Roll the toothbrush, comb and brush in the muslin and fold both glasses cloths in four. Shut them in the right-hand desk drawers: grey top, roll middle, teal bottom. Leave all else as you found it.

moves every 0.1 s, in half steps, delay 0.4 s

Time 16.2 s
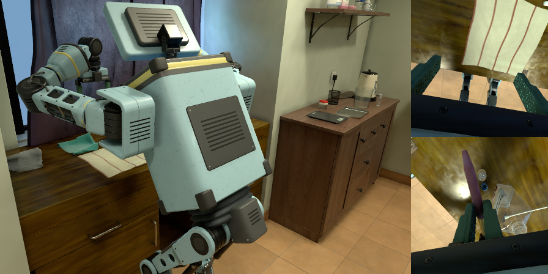C521 R461598656499600500455499589013e535566651 L390588575500600500569500573110e364567510

L541526514500528500460e505480507
L551532517500534500462e507472509
Re500496500 L549532516500534500500e511468509
L547536516500534500500e511470511
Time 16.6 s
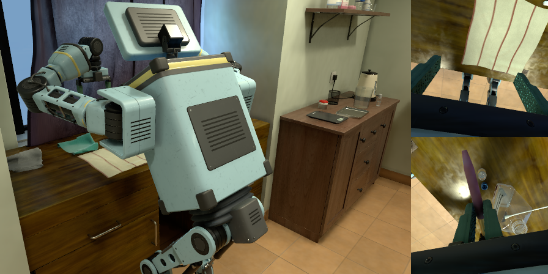C521 R461598656499600500455499589013e535566652 L391590576500600500571500570104e365566511

L547534514500534500500e511484515
L547532514500534500500e514502527
L549534516500534500500e513516531
L547534518500534500500e513518531
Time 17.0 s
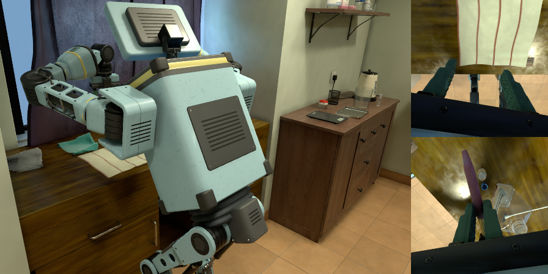C521 R461598656499600500455500589013e535565651 L402597579500600500587501550066e367560513

L547536516500534498500
L547536514500534498500
L547534516500534500500
L549532516500532500500
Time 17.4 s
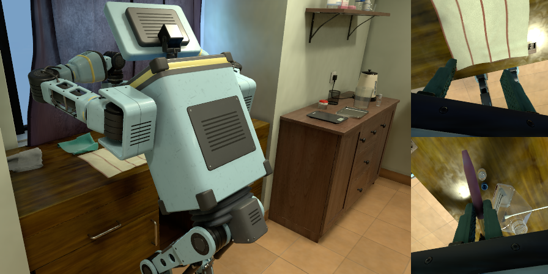C521 R461598656499600500455499589013e535565651 L412604583499600500597501526066e370562520

L551532517502532500500
L549532516502534500500
L549532516500534500500
L549532518500534500500
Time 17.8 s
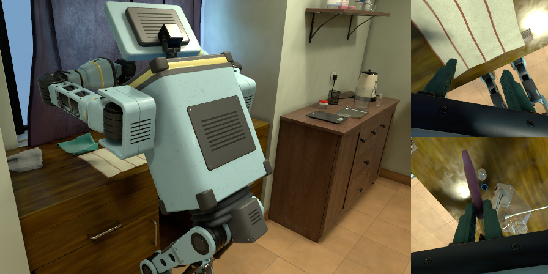C521 R461598656499600500455499589013e535565651 L424612587500600500600500498066e374566527

L549532518500534500500
L549532516500534500500e528510529
L549534516500534500500
L547532516500534500500
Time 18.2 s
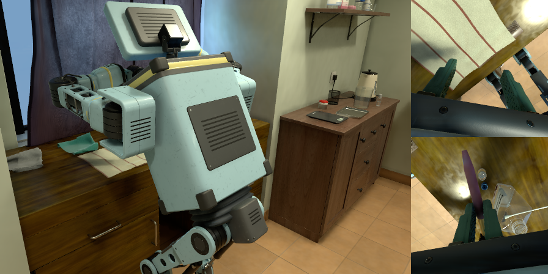C521 R461598656499600500455499589013e535565651 L434619590500600500596500473066e380570534

L545534516500532500500
L541552516502528500500
L539572515502526500500
L537580515500524500500e530556519
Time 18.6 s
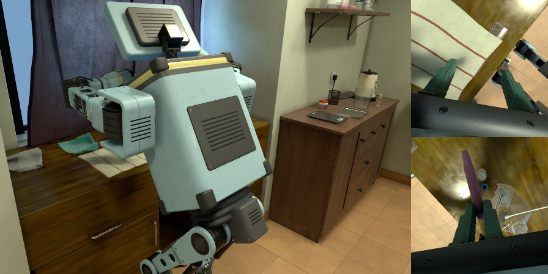C521 R461598656499600500455499589013e535565651 L444626593499600500588500452066e387573541

L535574515500520498500e531550517
L521546508500512500500e519528510
L506514503
L500502500
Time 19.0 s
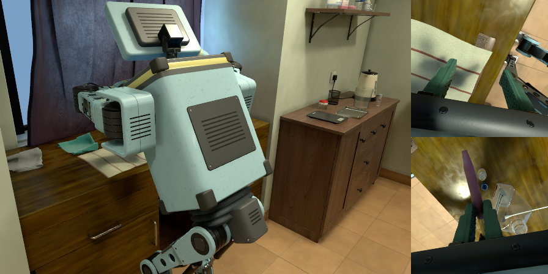C521 R461598656499600500455499589013e535565651 L452639597499600500576501436066e394582546

hold
L500504500500500498491
L498524500
L498546500
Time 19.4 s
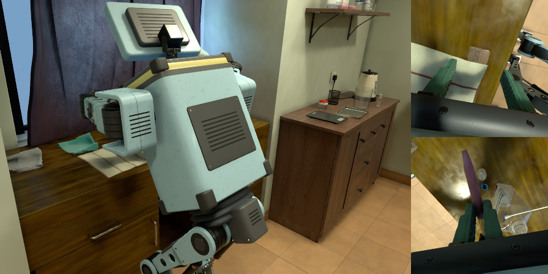C521 R461598656499600500455499589013e535565651 L455645598499600500573501431066e396586548

L500556502
L502554502
L502538500
L500522500
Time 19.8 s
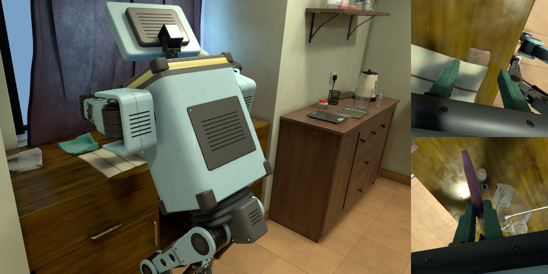C521 R461598656499600500455499589013e535565651 L454650598500600500573500431057e396589547

L500512500
L502512500
hold
L500502500
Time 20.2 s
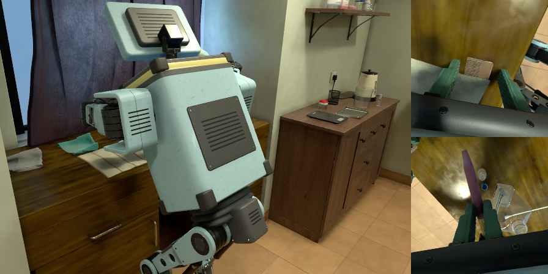C521 R461598656499600500455499589013e535565651 L455659598500600500573500431057e397594547

hold
hold
L500500500500500500494
hold
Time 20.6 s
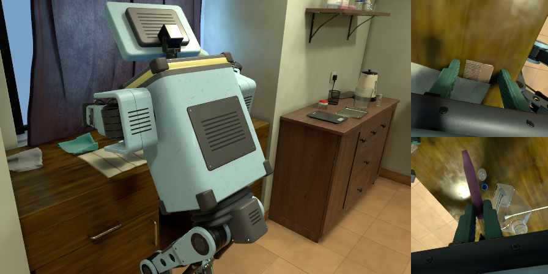C521 R461598656499600500455499589013e535565651 L455660598500600500573500431057e398595547

hold
L500500500500500500494
hold
L500500500500500500494
hold
L500500500500500500494
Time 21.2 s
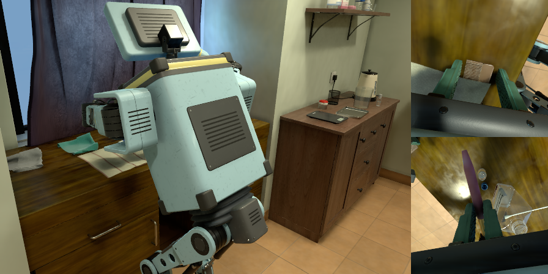C521 R461598656499600500455499589013e535565651 L455660598500600500573500431045e398595547

hold
hold
hold
hold
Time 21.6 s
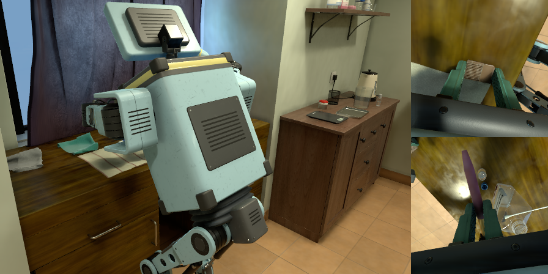C521 R461598656499600500455499589013e535565651 L455660598500600500573500431039e398595547

L507500493
L513498485
L518498481
L520498482e506494505
L520500484
L517498485
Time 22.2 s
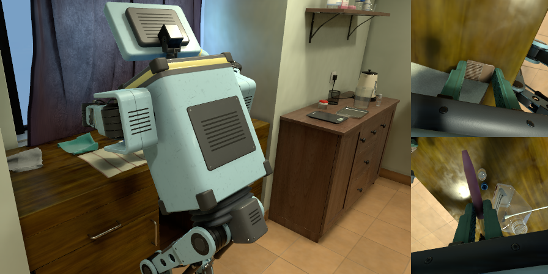C521 R461598656499600500455499589013e535565651 L457660596500600500573500431039e398595547

L520500484
L520498484
L520500482
L518500483
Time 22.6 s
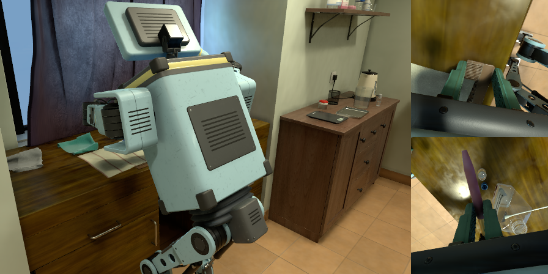C521 R461598656499600500455499589013e535565651 L461660592500600500573500431039e399594547

L509500489
hold
hold
L500500500
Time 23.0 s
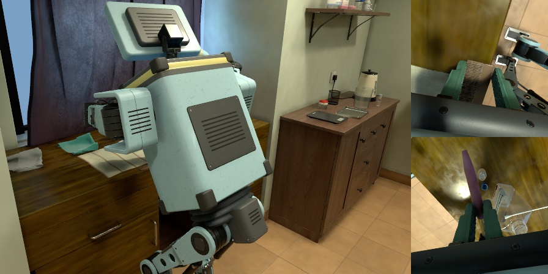C521 R461598656499600500455499589013e535565651 L464660589500600500573500431039e400595548

hold
hold
L502500500
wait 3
L494484501
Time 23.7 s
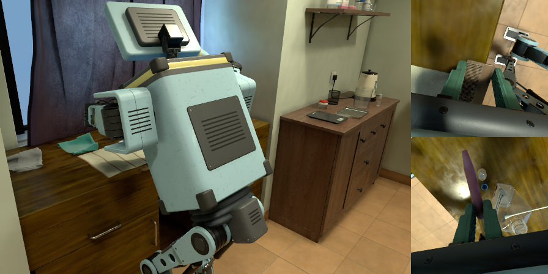C521 R461598656499600500455499589013e535565651 L465660589500600500573500431039e400595548

L486466501
L482460502
L480466502
L459478510
L438492519
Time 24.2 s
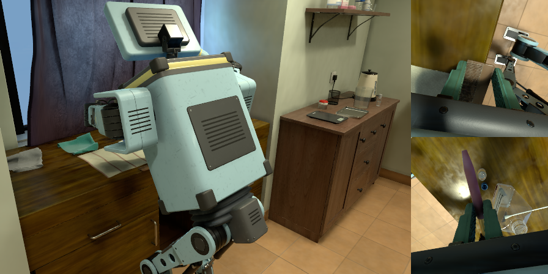C521 R461598656499600500455499589013e535565651 L463656589500600500573500431039e398593547

L428500522e464488477
L428500520
L428500518
L428500518
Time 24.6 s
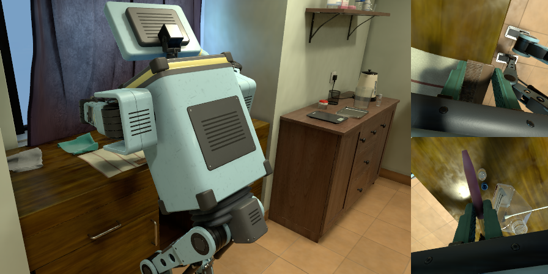C521 R461598656499600500455499589013e535565651 L457652590500600500573500431039e393590545

L428500520500500502500
L430500520
L450510516
L471518511
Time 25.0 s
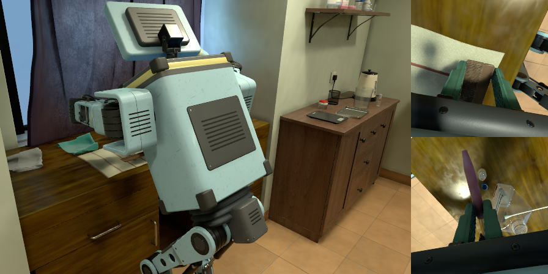C521 R461598656499600500455499589013e535565651 L439652595500600500573500431039e386589539

L481524508
L483522507
L490520503
L498516500
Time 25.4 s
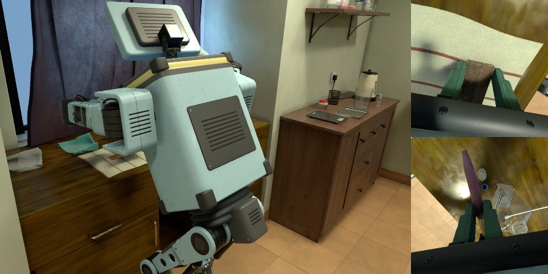C521 R461598656499600500455499589013e535565651 L428654598500600500573500431039e383589537

L502514500
L502514500e500500500
hold
hold
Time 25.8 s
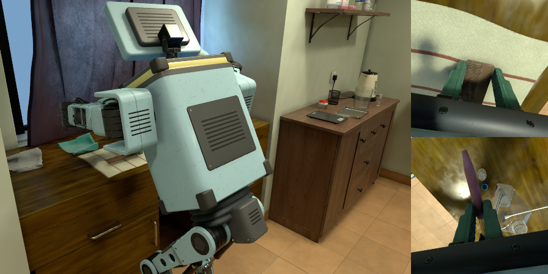C521 R461598656499600500455499589013e535565651 L426658599499600500573500431039e383592536

L500500500
hold
hold
hold
